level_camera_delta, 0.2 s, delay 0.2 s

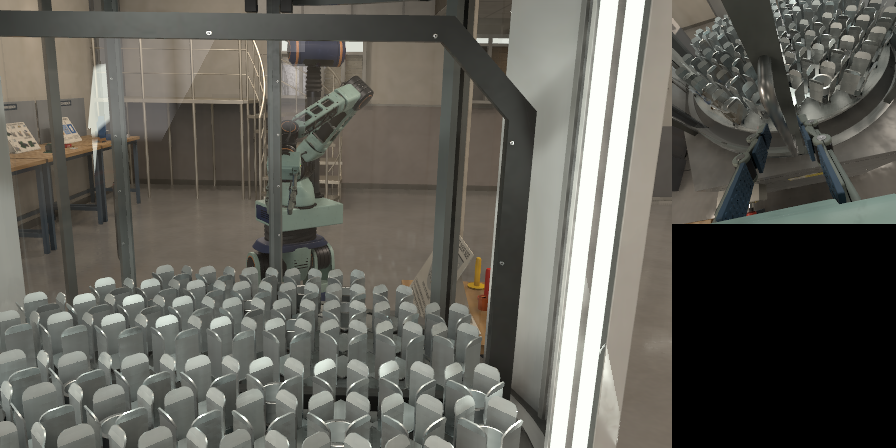R -151 337 1608, -2 64 -76, -100 0 2, 43. Base. Camera 779, 0 23 97, 100 -2 0

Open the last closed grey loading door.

R499500498500500500465 B500500500
